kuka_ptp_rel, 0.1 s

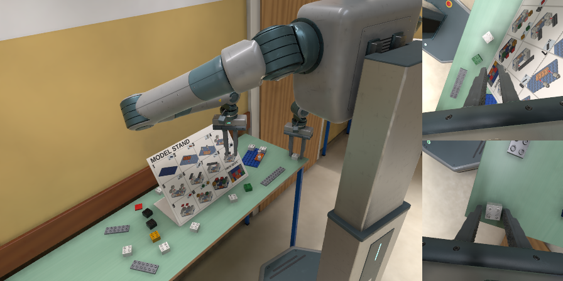R joints 37 41 -88 110 40 -74 139, 384 -197 21, 0 0 -100, 90 43 0, 45. L joints 59 48 -95 136 -125 86 -131, 366 199 207, 0 0 -100, 66 75 0, 23. Torso joints 916. Base. Camera -449 701 853, 76 -39 -52, -49 -87 -8

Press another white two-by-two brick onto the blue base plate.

R: PTP_REL {A1 -0.01, A2 0.02, A3 0.02, A4 0.09, A5 -0.01, A6 -0.05, A7 0.04}
R: GRIP(0.4)
